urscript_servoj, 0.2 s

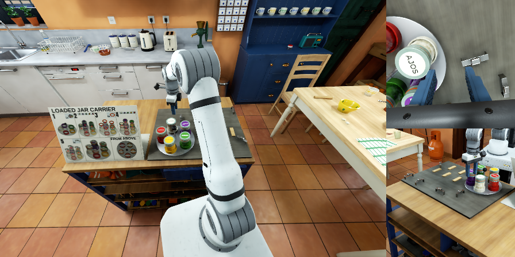R joints -4 36 85 0 59 -61, 660 41 146, 0 0 -100, 91 -42 0, 42. Torso joints 555. Camera 0 127 686, 65 -20 -73, -29 -96 0
servoj([-0.0682, 0.6231, 1.4887, 0.0018, 1.0304, -1.0721])
rq_move(157)
set_torso([0.555])

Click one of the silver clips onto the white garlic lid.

servoj([-0.0206, 0.7143, 1.3982, -0.0012, 1.0222, -1.2055])
